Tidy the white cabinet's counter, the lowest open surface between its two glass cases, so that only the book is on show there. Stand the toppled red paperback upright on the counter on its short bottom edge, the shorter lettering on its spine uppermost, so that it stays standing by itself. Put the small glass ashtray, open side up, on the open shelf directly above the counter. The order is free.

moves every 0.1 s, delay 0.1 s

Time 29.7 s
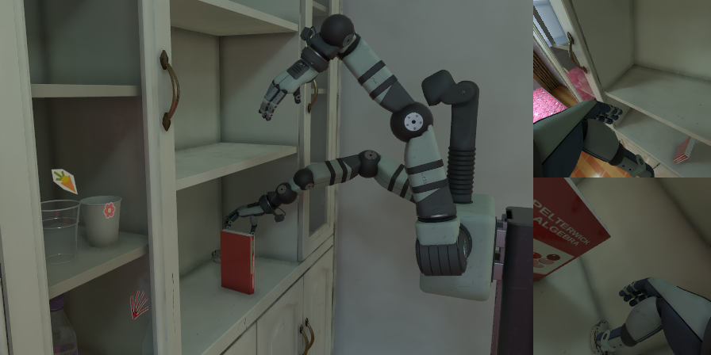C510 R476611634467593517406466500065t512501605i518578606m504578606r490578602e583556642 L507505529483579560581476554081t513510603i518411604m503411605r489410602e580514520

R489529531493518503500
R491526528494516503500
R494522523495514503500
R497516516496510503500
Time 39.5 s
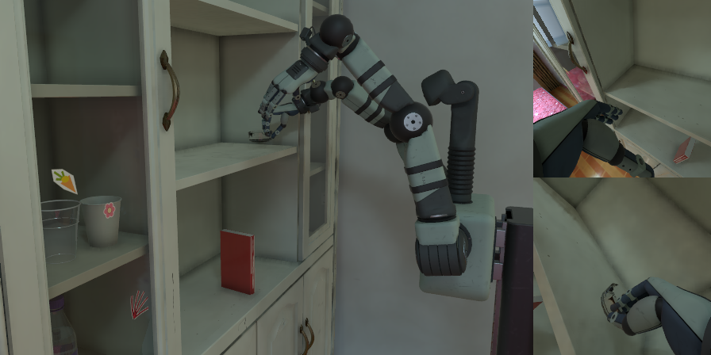C510 R502530631464593501407464503003t513530604i517546606m503545605r490553602e604525629 L507505529483579560581476554081t513510603i518411604m503411605r489410602e580514520

hold
hold
hold
R502500500
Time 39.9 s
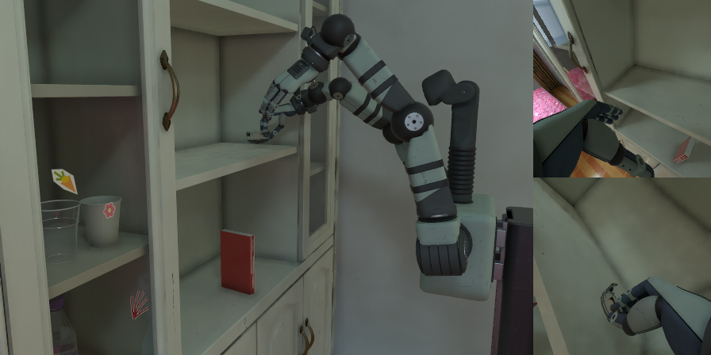C510 R501530632463593501407463504003t513530604i517546606m503545605r490553602e602526629 L507505529483579560581476554081t513510603i518411604m503411605r489410602e581514520

R502502500
R502504500
R502504500
R502504500
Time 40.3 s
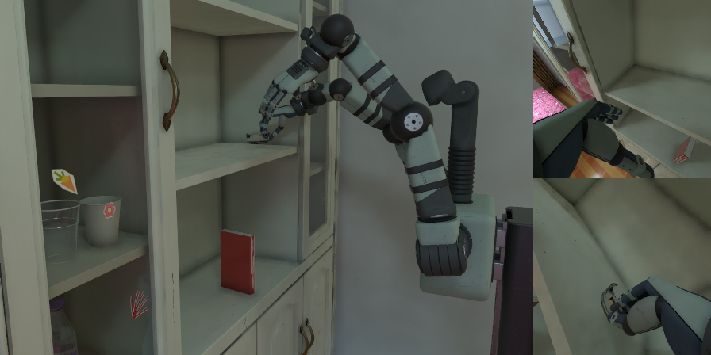C510 R501531632463593501407463504003t513530604i517546606m503545605r490553602e603526630 L507505529483579560581476554081t513510603i518411604m503411605r489410602e580514520

R502505499
R502505499
R502505500
R502505500
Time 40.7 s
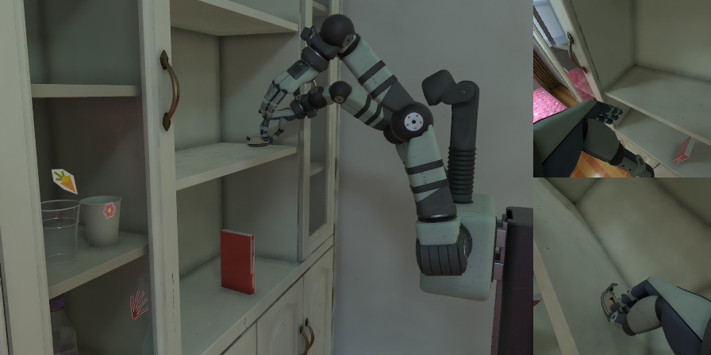C510 R501534632463593501407463504003t513530604i517546606m503545605r490553602e604527633 L507505529483579560581476554081t513510603i518411604m503411605r489410602e580514520

R502505500
R502505499
R502505499
R502505499
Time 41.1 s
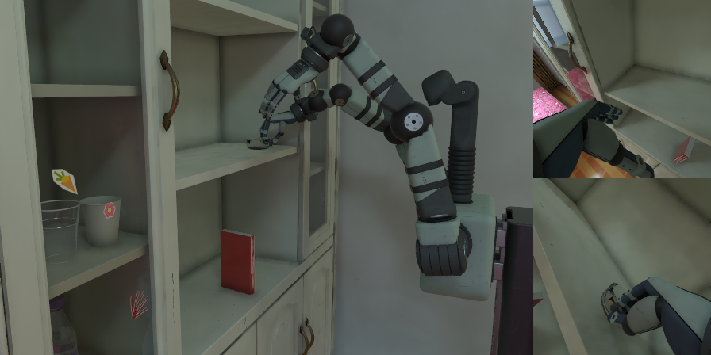C510 R501536632463593501407463504003t513530604i517546606m503545605r490553602e605527635 L507505529483579560581476554081t513510603i518411604m503411605r489410602e580514520

R502507500
R501499500
Rt500518493i500485494r500498499
hold
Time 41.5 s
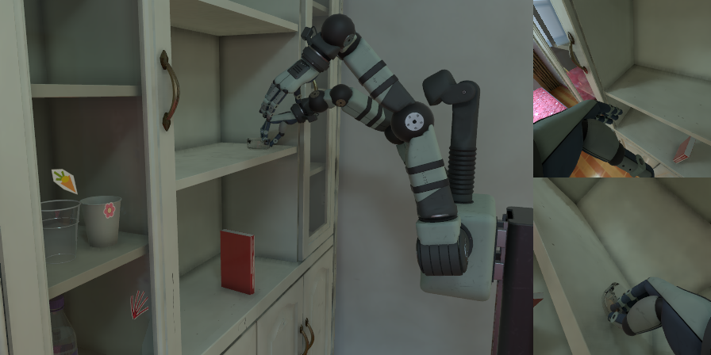C510 R501536632463593501407463504003t513530604i517546606m503545605r490553602e605527636 L507505529483579560581476554081t513510603i518411604m503411605r489410602e580514520

hold
Ri498488494
hold
Rt499510497i499494498m500498499r500499500
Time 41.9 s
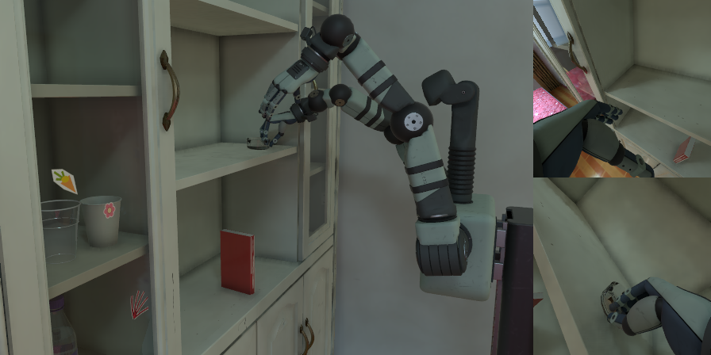C510 R501536632463593501407463504003t513529604i519545606m503545605r490553602e605527635 L507505529483579560581476554081t513510603i518411604m503411605r489410602e580514520

Rt500499500i501499500m500499500r500501500
Ri501500500m500501500
Rt500499500i501500500r500501500
Ri500501500m500501500r500501500
Rt500499500i500501500m500501500r500502500
